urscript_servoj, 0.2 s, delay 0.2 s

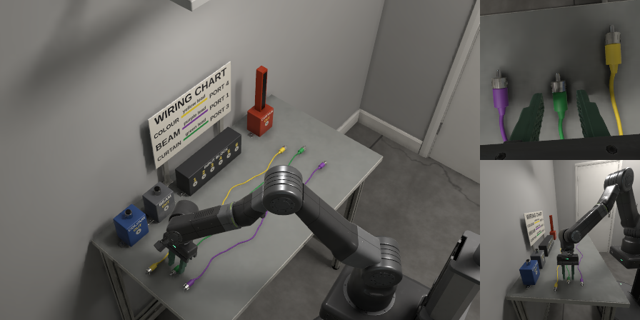R joints -28 52 67 15 53 -63, 620 283 28, 3 26 -97, 99 -13 0, 36. Torso joints 455. Camera -45 949 1571, 36 -56 -74, -84 -55 1
servoj([-0.4923, 0.9127, 1.1639, 0.2665, 0.9287, -1.0923])
rq_move(172)
set_torso([0.455])

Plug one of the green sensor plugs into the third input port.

servoj([-0.4931, 0.9345, 1.1655, 0.2716, 0.9083, -1.1080])
